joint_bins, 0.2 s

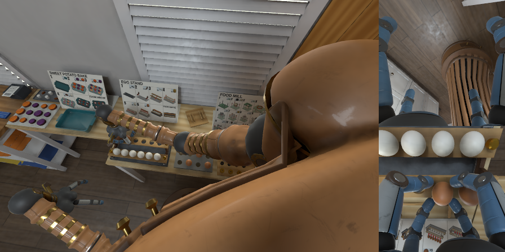R joints -11 29 -27 75 13 -101 33, 659 70 127, 0 0 -100, 100 7 0, 50, tips 0 -35 178, 35 0 179, 0 35 178, -35 -1 179. L joints -3 -6 27 119 3 -113 127, 435 418 131, 0 0 -100, 86 -50 0, 195, tips 0 110 179, 110 0 179, 0 -110 179, -110 0 179. Torso joints 562. Base. Camera 91 -35 990, 42 -28 -86, -56 -83 0

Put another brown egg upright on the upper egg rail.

130 125 129 145 126 118 130 66 128 128 128 129 128 128 128 128 128 128 128 128 128 128 128 128 128 128 128 255 128 128 128 128 128 128 128 128 128 128 128 128 128 128 128 128
